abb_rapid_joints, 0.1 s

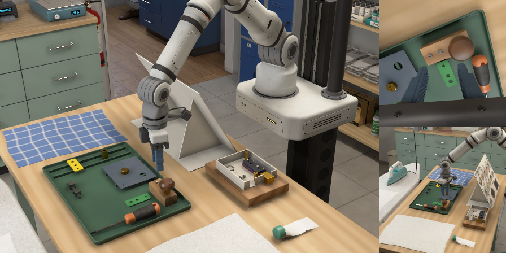R joints -16 43 89 0 48 34, 637 163 122, 0 -1 -100, 30 95 -1, 42. Torso joints 609. Base. Camera 1240 1314 933, -46 -75 -47, -84 54 -2
MoveAbsJ [-15.9,43.0,89.1,-0.5,48.0,33.8], vmax, fine, tool0;
g_MoveTo 42.4;
Set_torso [609.4];
Set_base [0.0,0.0,0.0];

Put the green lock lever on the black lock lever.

MoveAbsJ [-13.5,51.7,79.5,-0.3,48.3,17.3], vmax, fine, tool0;
